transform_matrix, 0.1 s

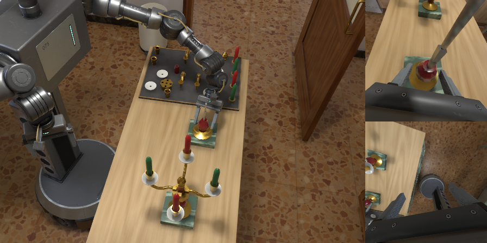R 360 -360 1240, 0 0 -100, -72 -70 0, 110. L 672 178 904, 5 -69 -72, -100 -7 0, 68. Base. Camera 951 -783 2200, -23 57 -79, 91 41 4
right matrix: 0.696 -0.718 -0.001 0.360 -0.718 -0.696 -0.001 -0.360 0.000 0.001 -1.000 1.240; gripper: 0.110
left matrix: 0.047 -0.998 0.052 0.672 -0.717 -0.070 -0.694 0.178 0.696 -0.004 -0.718 0.904; gripper: 0.068
base: 0.000 0.000 0.000

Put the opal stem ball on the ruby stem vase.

right matrix: 0.697 -0.717 0.001 0.360 -0.717 -0.697 -0.001 -0.359 0.002 -0.001 -1.000 1.240
left matrix: 0.055 -0.997 0.056 0.667 -0.720 -0.078 -0.690 0.213 0.692 -0.003 -0.722 0.922
base: 0.000 0.000 0.001
